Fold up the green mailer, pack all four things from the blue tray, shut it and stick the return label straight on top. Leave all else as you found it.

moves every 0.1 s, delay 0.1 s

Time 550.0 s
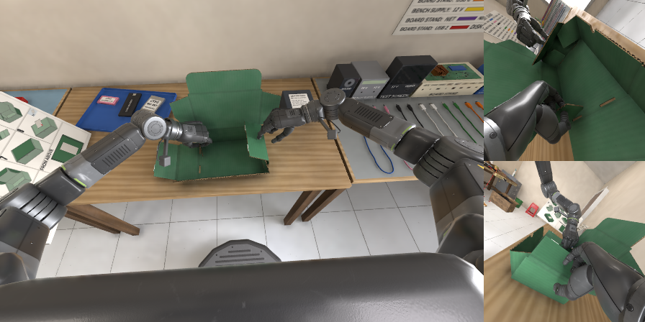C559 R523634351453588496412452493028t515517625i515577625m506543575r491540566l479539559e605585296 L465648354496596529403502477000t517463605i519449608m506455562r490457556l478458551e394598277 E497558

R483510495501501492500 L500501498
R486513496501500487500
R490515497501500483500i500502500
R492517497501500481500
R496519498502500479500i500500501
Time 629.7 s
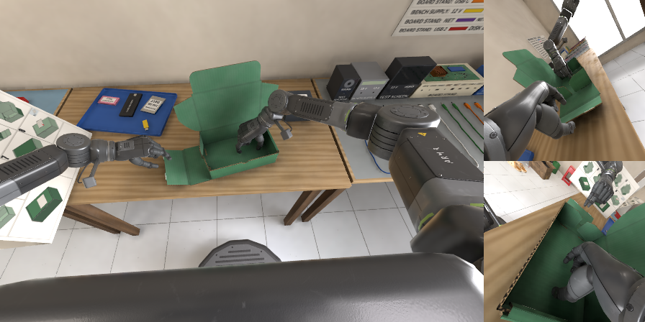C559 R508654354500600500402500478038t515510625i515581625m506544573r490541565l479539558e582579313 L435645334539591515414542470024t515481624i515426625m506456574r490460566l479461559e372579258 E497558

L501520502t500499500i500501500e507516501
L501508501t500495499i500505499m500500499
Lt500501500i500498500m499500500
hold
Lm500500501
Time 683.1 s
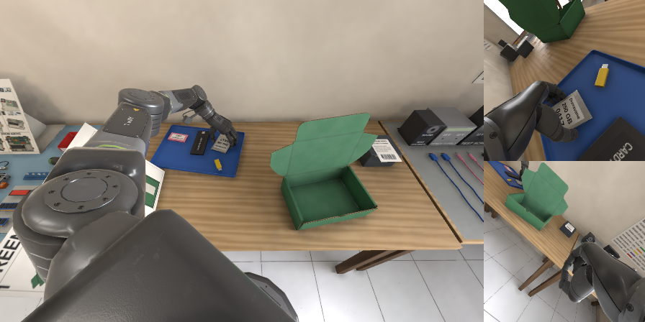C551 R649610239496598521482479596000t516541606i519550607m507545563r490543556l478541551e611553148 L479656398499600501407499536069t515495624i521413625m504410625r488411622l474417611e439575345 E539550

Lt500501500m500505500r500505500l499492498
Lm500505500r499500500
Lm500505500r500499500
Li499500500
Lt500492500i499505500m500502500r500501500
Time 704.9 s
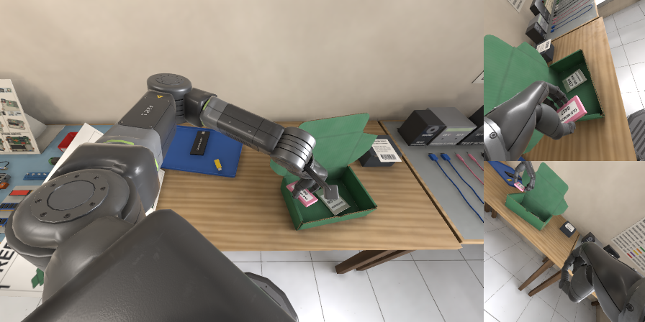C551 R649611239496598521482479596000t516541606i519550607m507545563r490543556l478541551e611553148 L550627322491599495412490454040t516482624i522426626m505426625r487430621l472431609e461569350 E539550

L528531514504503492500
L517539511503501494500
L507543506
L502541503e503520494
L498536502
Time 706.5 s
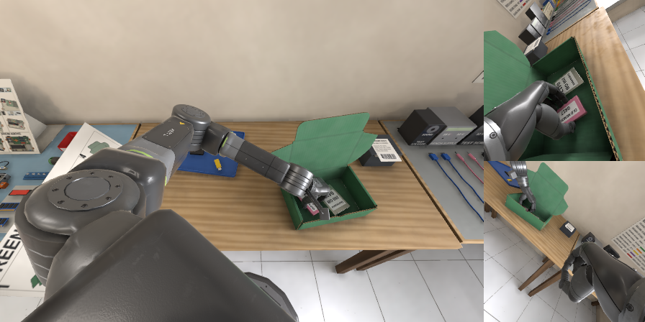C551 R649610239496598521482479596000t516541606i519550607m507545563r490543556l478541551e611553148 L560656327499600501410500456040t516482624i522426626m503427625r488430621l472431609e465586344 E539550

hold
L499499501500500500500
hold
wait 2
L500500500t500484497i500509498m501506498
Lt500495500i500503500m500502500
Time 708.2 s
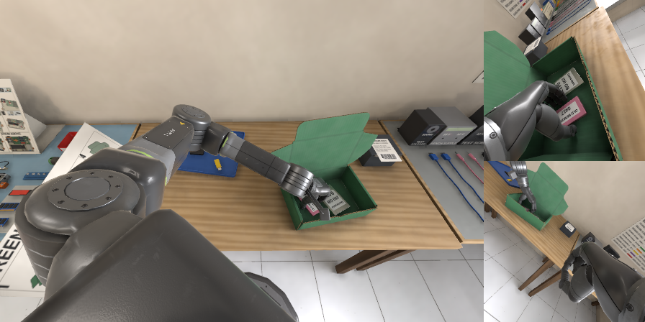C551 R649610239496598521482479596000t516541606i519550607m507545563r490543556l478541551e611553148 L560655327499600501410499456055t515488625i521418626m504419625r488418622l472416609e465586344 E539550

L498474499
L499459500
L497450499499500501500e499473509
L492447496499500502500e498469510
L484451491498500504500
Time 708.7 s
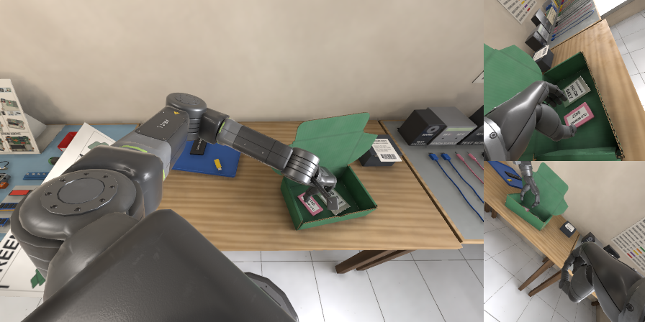C551 R649610239496598521482479596000t516541606i519550607m507545563r490543556l478541551e611553148 L558636326498600500410498456055t515488625i521418626m504418625r488418622l472416609e464575348 E539550

L472462486497502507500
L461473484496504509500
L451486483495507511500
L445495484495508512500
L443500486495509512500
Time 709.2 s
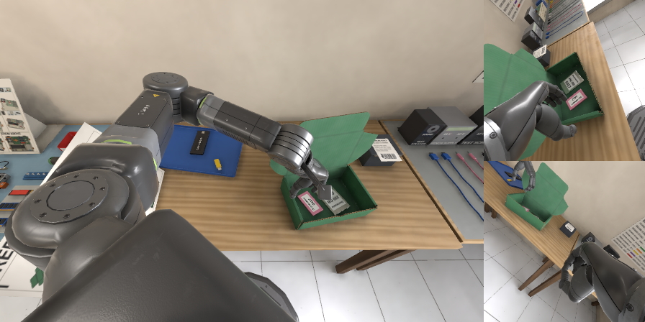C551 R649610239496598521482479596000t516541606i519550607m507545563r490543556l478541551e611553148 L536624317481598494408480465055t515488625i521418626m504418625r488418622l472416609e453566350 E539550

L444503490496509512500e462487497
L445505501496509509500
L446507513497508507500
L447509523498506504500
L449508528499506502500
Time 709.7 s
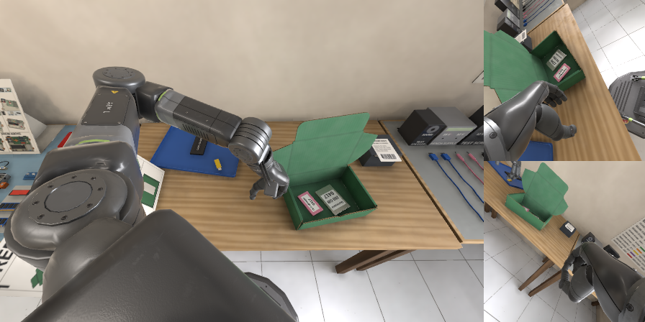C551 R649610239496598521482479596000t516541606i519550607m507545563r490543556l478541551e611553148 L511627320469595493408468477055t515488625i521418626m504418625r488418622l472416609e428562344 E539550

L453507535500506500500
L458505540500506498500
L462504545501506495500
L464503548501506493500
L466503551501506492500
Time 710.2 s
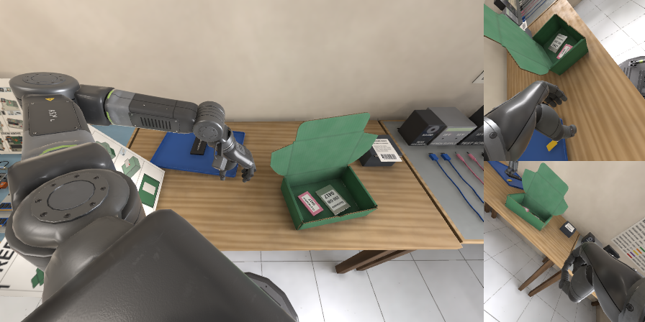C551 R649610239496598521482479596000t516541606i519550607m507545563r490543556l478541551e611553148 L491630340474596496404474487055t515488625i521418626m504418625r488418622l472416609e404557329 E539550

L469502552501506493500
L471502551501507493500
L470501552501507494500
L469500553500507494500
L469500552500508494500
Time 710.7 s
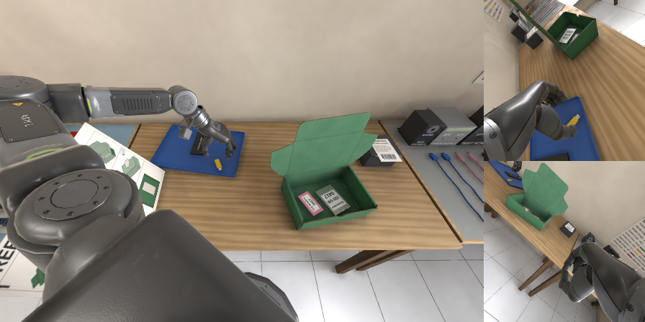C551 R649610239496598521482479596000t516541606i519550607m507545563r490543556l478541551e611553148 L476630365485599499401485497055t515488625i521418626m504418625r488418622l472416609e399555324 E539550

L470500552500508493500
L471500552501508493500
L471500552501507494500
L471503550500507495500e525507522
L472512546500505496500
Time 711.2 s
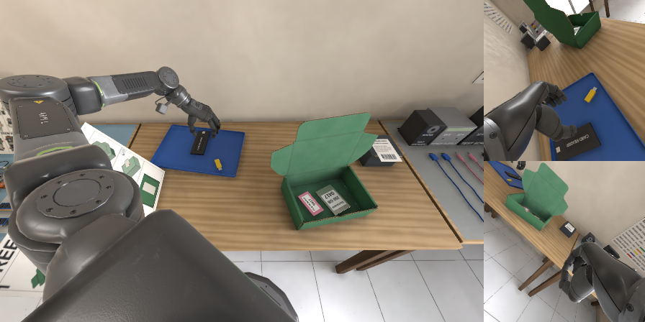C551 R649610239496598521482479596000t516541606i519550607m507545563r490543556l478541551e612553148 L462631390497600500401497510055t515488625i521418626m504418625r488418622l472416609e407558331 E539550

L475517539501503498500
L484515522
L493506509
hold
hold
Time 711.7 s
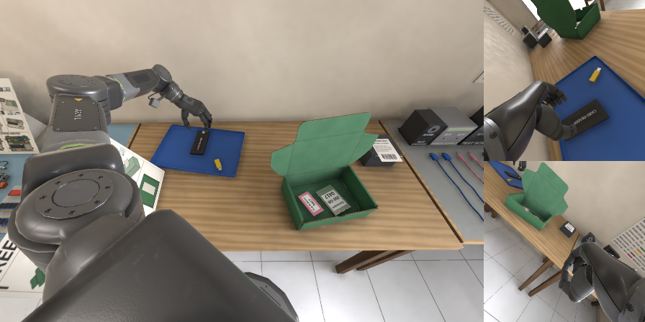C552 R649610238496598521482479596000t516541606i519550607m507545563r490543556l478541551e611553148 L455636401499600500401499513055t515488625i521418626m504418625r488418622l472416609e416562337 E539550

hold
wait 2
L499499501
hold
hold
L500502500r500499500l500499500
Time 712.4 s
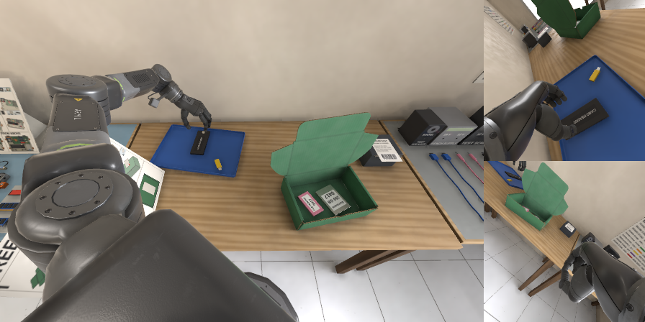C552 R649610238496598521482479596000t516541606i519550607m507545563r490543556l478541551e611553148 L454636401499600501401499513055t515488625i521418626m504418625r488418622l472416609e416562338 E539550

L499513500500499500500t500506500i500494500m500494500r500494500l500494500
L499526501t500511500i500488500m500488500r500488500l501492499
L499533501500499500500
L500532501l500495498
L500527501
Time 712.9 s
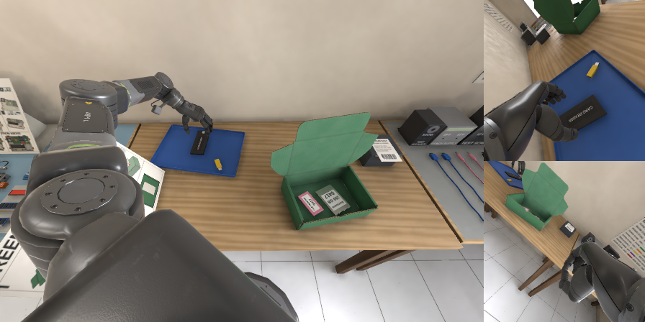C552 R649610238496598521482479596000t516541606i519550607m507545563r490543556l478541551e611553148 L454646401499600500401499511076t515498625i521407626m503407625r488407622l473408608e421568339 E539550

L500523501t500501500
L500519500
L500515499e506514499
L500509500
L499504500500499501500
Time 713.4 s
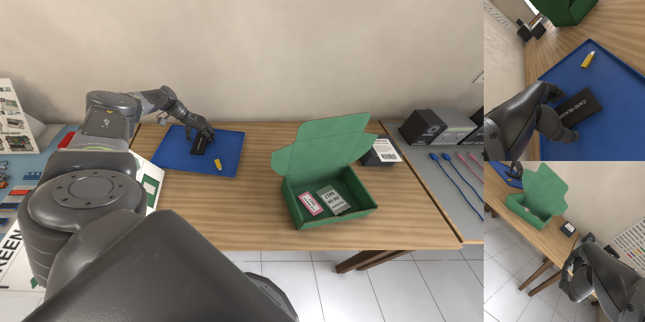C552 R649610238496598521482479596000t516541606i519550607m507545563r490543556l478541551e611553148 L454656401499600501401499511078t515500625i521407626m504406625r488406622l473407608e425575340 E539550

hold
L500502500500500501500t500498500m500502501
Lt500493500i500503500m500503500
L499502500t500492500
Lt500497500i500503500m500506501r500505500l500505502
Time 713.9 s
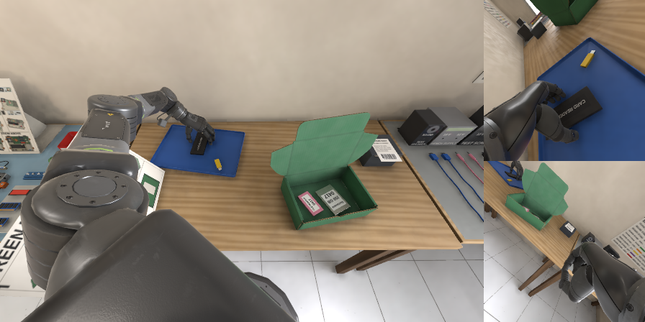C551 R649610239496598521482479596000t516541606i519550607m507545563r490543556l478541551e611553148 L454656402499600501401499511074t515497625i521408626m504407625r488406622l473407608e425575340 E539550

Lt500496500i500504500
L500501500t500496500m500505501r500505500l500505501
Li500504500m500505500r500505500l500504500
Lt500497500i500504500m500505500r500505500l500503500
Lt500497500m500505500r500505500l500504500
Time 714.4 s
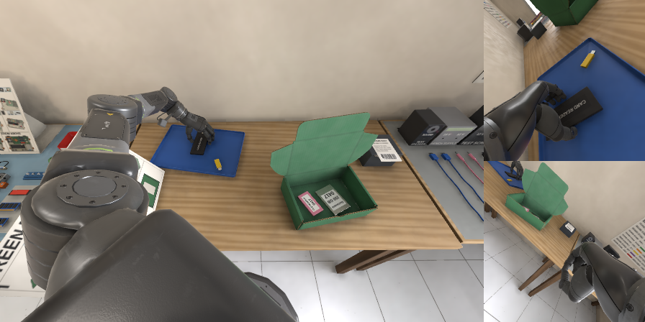C551 R649610239496598521482479596000t516541606i519550607m507545563r490543556l478541551e611553148 L454656402499600501401499511064t515492625i521413626m504411625r488413621l473414609e425575340 E539550

Lt500496500i500504500m500505500r500505500l500504500
Lt500496500i500504500m500505500r500505500l500504500
Lt500496500i500504500m500505500r500505500l500504500
Lt500501500i500504500m500505500r499500500l500504500
Li500504500m500505500r500499500l500504500
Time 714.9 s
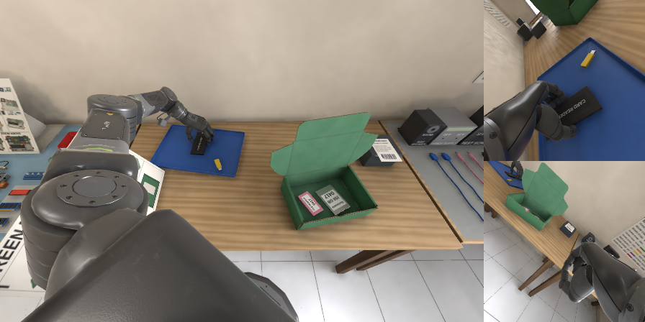C551 R649610239496598521482479596000t516541606i519550607m507545563r490543556l478541551e611553148 L454656402499600501401499511057t515490625i521417626m504419625r487419622l473422609e425575340 E539550

Li500505500m500500501l500504500
Lm500499500l500504500
Li500505500l500504500
Li500501500l500504500
Lt500491500i500504500m500503500r500501500l500496500
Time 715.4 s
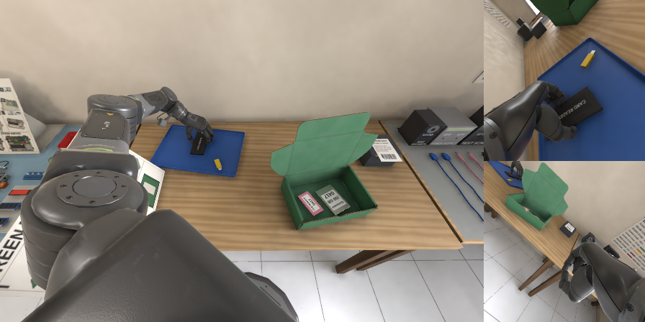C551 R649610239496598521482479596000t516541606i519550607m507545563r490543556l478541551e611553148 L454656402499600501401499511057t515491625i521419626m504419625r488418622l472428609e425575340 E539550

Lt501483498i500508499m500505499r500502500
Lt501477497i500512498m500507499r500503500
Lt501479497i500513498
Lt501478497i500515498m500509499r500503500l500502500
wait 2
L499497500
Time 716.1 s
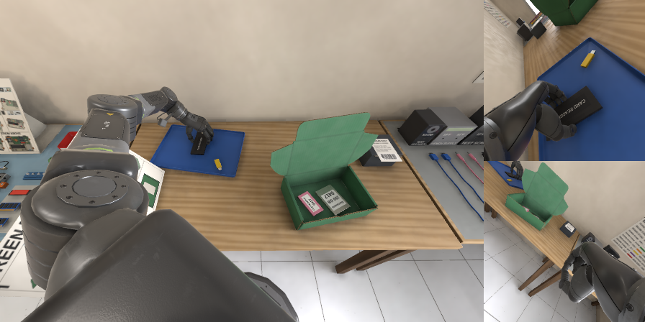C551 R649610239496598521482479596000t516541606i519550607m507545563r490543556l478541551e611553148 L454656402499600501401499511053t515488625i521420625m504420625r488420622l472425609e425575340 E539550

L499492499
L500485500
L500478500
L501470500
L500464499
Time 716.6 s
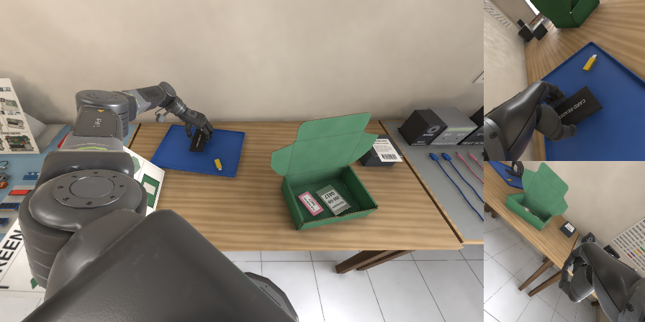C552 R649610238496598521482479596000t516541606i519550607m507545563r490543556l478541551e611553148 L454648401498600501401498511052t515488625i521420625m504420625r487420622l472425609e420569339 E539550

L500458499
L500457498
L500470499
L500487499
hold
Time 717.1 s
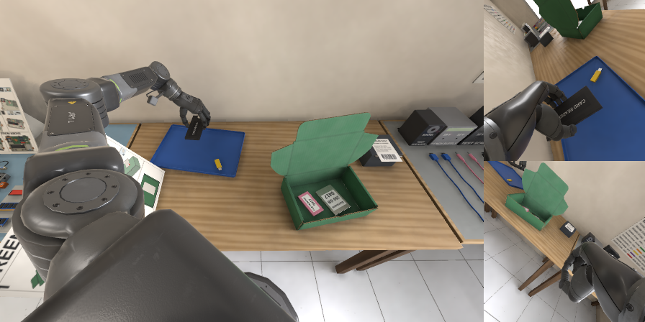C551 R649610239496598521482479596000t516541606i519550607m507545563r490543556l478541551e612553148 L454633401498600501401498511052t515488625i521420625m504420625r487420622l472425609e414563336 E539550

hold
L511498484499495502500
L521497467499490504500
L527495455499487505500
L530495451500485505500t500477496r500503499
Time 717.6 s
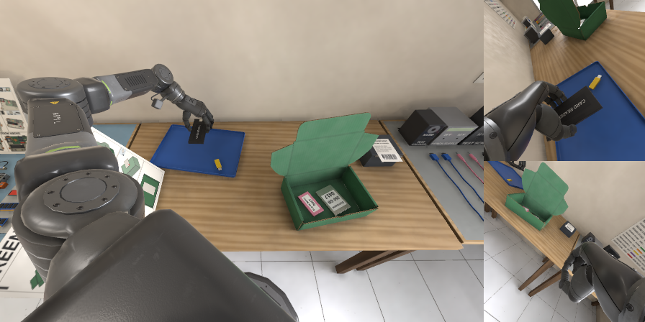C552 R649610238496598521482479596000t516541606i519550607m507545563r490543556l478541551e612553148 L462632388492600499400492497052t515488625i521420625m504420625r487420622l472425609e406558330 E539550

L532496449499485505500
L533498450499485504500
L533498450498485504500
L533497450498484505500
L532496450498484505500
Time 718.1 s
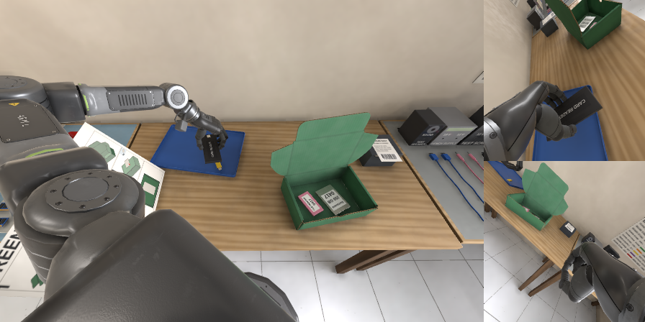C551 R649610239496598521482479596000t516541606i519550607m507545563r490543556l478541551e612553148 L477631363484599495406483472052t515488625i521420625m504420626r487421621l472425609e398554322 E539550

L532495450498484505500
L532495452498486506500
L533496453497488507500
L535498453496489507500
L536499452496490507500e536516531
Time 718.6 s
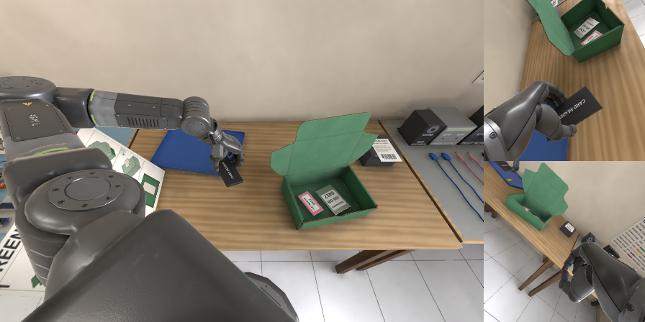C551 R649610239496598521482479596000t516541606i519550607m507545563r490543556l478541551e611553148 L491629341477596487415473454052t515488625i521420625m504420626r487421621l472425609e404558329 E539550

L539497454497492506500e545518534
L542494459498494503500e551517533
L546492464499495501500e559521530
L549490469500496499500e563517527
L550491477501495498500e564516521
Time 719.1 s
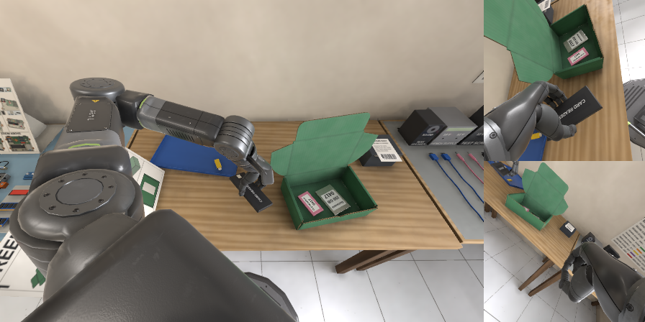C551 R649610239496598521482479596000t516541606i519550607m507545563r490543556l478541551e611553148 L512627321474595482422468446052t515488625i521420625m504420626r487421621l472425609e430567344 E539550

L547493486503492497500
L546496496504488496500
L546499504505484496500
L546500510506482495500
L546500511506481495500
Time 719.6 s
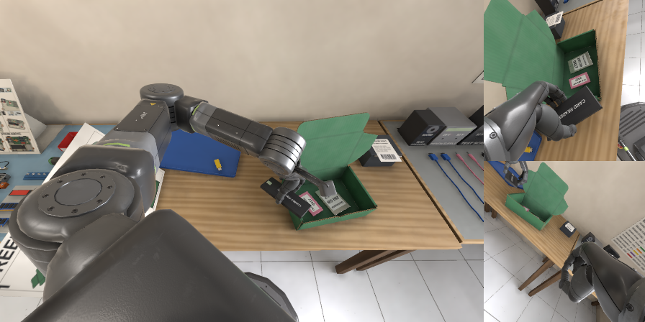C551 R649610239496598521482479596000t516541606i519550607m507545563r490543556l478541551e611553148 L536625319483597485434477428052t515488625i521420625m504420626r487421621l472425609e458574348 E539550

L546500512506481495500
L547500512507480495500e551505493
L547501513507481495500e550504490
L546504513507482495500e548505487
L540515512507484496500t499477496r501502500e541510484
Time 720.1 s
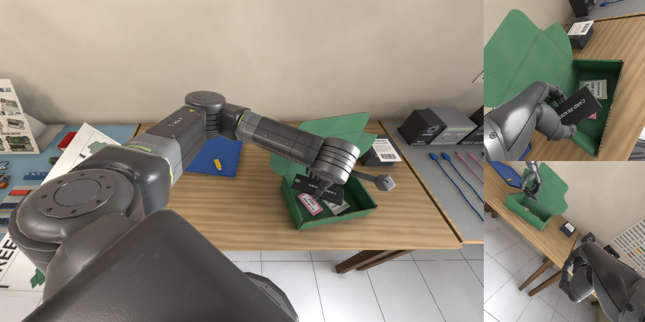C551 R649610239496598521482479596000t516541606i519550607m507545563r490543556l478541551e611553148 L560626326495600492460490409052t515488625i521420625m504420626r487421621l472425609e482577344 E539550

L533529512507487496500e532515483
L521539510505492497500m501509497e520519485
L509543506503496498500e509520488
L500539502
L498533501t502477496i499513498m500509498
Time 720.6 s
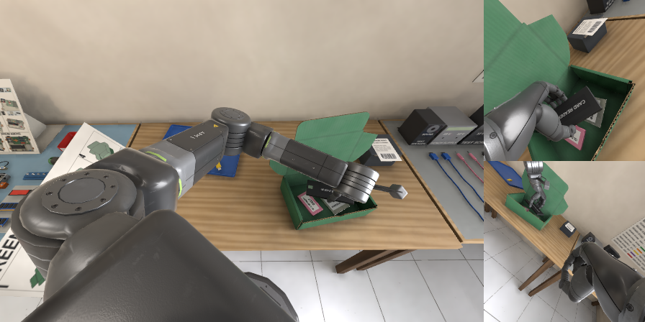C551 R648610239496598521482479596000t516541606i519550607m507545563r490543556l478541551e610553148 L570644330499600498473498404052t514488624i521421625m504420625r488421621l472425609e491585338 E539550

L498527500
L499522500
L499514500
L499506500500500500500
hold
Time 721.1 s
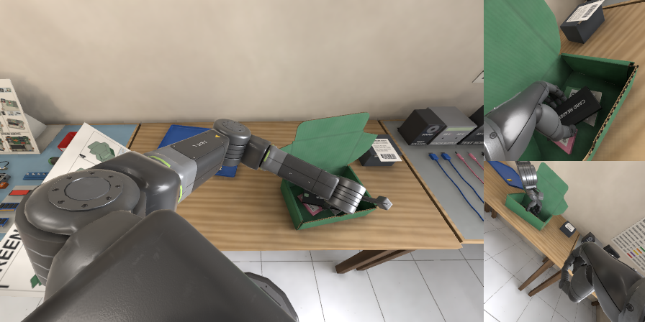C551 R648610239496598521482479596000t516541606i519550607m507545563r490543556l478541551e611553148 L570653330499600499473498404052t515488624i520421625m504420625r488422621l472425609e491590335 E539550

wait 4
L498499500
hold
hold
hold
Lt501484498i500509499m500506499r499501500
Lt500495500i500503500m500502500r500501500
Lt500501500i500499500m500499500r500499500l500499500
